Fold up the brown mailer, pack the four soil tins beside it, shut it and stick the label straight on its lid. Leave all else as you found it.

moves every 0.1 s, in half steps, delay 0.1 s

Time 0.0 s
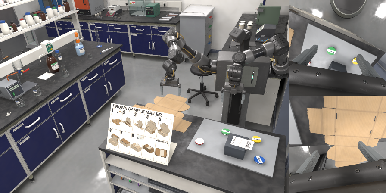C533 R523729603500600500405500530110e532647666 L618729567500600500595500470110e682645585

hold
R500496500 L500496500
R500486500e500486500 L500486500e500486500
R500472500e500472500 L500472500e500472500
R502458501e500460500 L502458501e500460500
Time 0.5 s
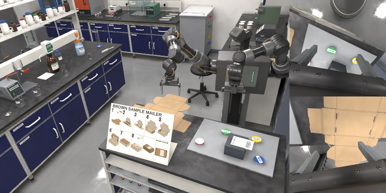C533 R523727603500600500405500530110e533646666 L618727567500600500595500470110e682644585

R502448501e504454501 L502448501e501454504
R502448501e504452501 L502448501e501452504
R500450500e503454499 L500452500e499454502
R500456500e501456498 L500456500e500456500
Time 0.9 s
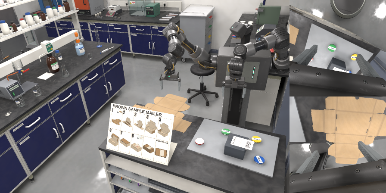C533 R523717604500600500405500530110e533637666 L618716568500600500595500470110e682635585

R500456500e500456500 L500458500e500456500
R500458500e500458500 L500458500e500458500
R500458500e500458500 L500458500e500458500
R502460501e498458499 L502458501e501458498
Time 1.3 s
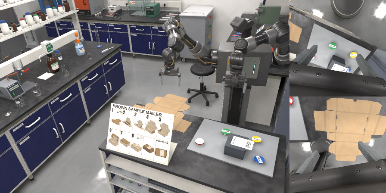C533 R523708603500600500405500530110e533628666 L618707567500600500595500470110e682626586

R502456501e500456500 L502456501e500456500
R500456500e500456500 L500456500e500456500
R500456500e500456500 L500458500e500456500
R500462500e496460499 L500464500e499460496
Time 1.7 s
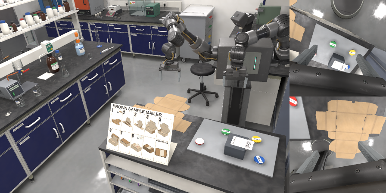C533 R523699603500600500405500530110e533619666 L618698567500600500595500470110e682617586

R500472500e494466498 L500472500e498466493
R500486500e494480498 L500484500e499480496
hold
hold
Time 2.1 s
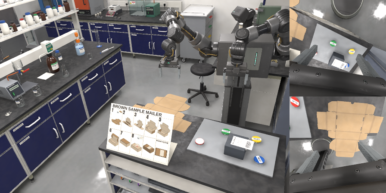C533 R523694604500600500405500530110e532612666 L618694568500600500595500470110e682610585

hold
hold
hold
B500500498
B500500493
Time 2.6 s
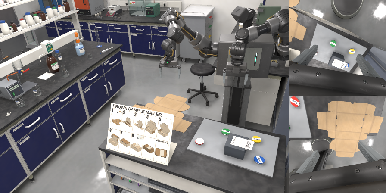C533 R523694604500600500405500530110e532612666 L618694568500600500595500470110e682610585

L500500500 B500500486
B500500480
B500500474
B500500469
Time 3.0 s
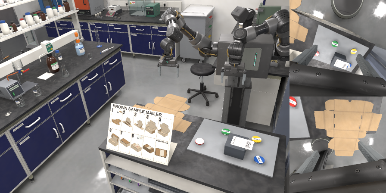C533 R521694609500600500406500534110e532612671 L614694569500600500594500466110e678610584

L499500502 B500500463
R499500502 B500500458
B500500453
B500500448
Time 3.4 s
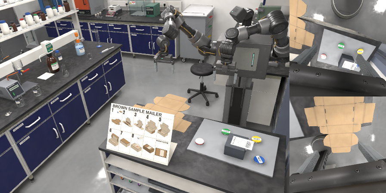C533 R514694625500600500410500544110e533612686 L603694576500600500590500456110e669610583

L500498502 B500500443
B500500439
R502498502 B500500435
B500500431
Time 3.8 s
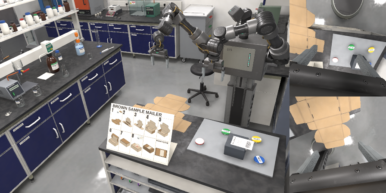C533 R509694652500600500419500559110e538612709 L587694588500600500581500441110e653610584

B500500427
L500500502 B500500426
B500500423
B500500420
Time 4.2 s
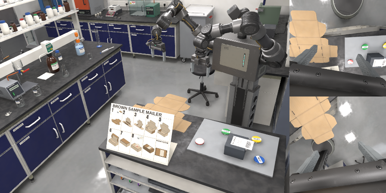C533 R509694688500600500434500575110e549612736 L571694608500600500566500425110e635610589

B500500418
R503500501 B500500417
B500500417
B500500415
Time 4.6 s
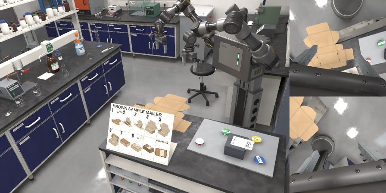C533 R517694726500600500455500589110e569612763 L558694633500600500545500411110e615610600

B500500415
B500500417
R502498499 B500500417
B500500418
